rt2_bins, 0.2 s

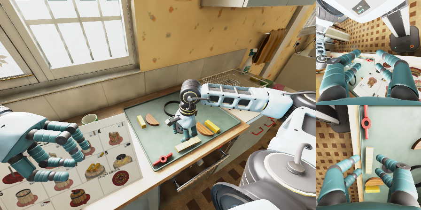R 350 -330 1054, -1 1 -100, 100 -7 -1, 34, tips 19 -26 131, 19 25 131, -19 24 131, -19 -24 131. L 327 27 1254, -50 -55 -67, 0 77 -63, 34, tips 19 25 131, 19 -25 131, -19 -25 131, -19 25 131. Base. Head -34 40. Camera 124 -49 1507, 64 -43 -64, -56 -83 0

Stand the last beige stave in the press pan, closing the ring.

0 127 109 103 129 128 124 166 128 128 128 128 128 128 128 128 128 128 128 128 128 128 128 128 128 128 178 128 128 128 128 128 128 128 128 128 128 128 128 128 128 128 128 128
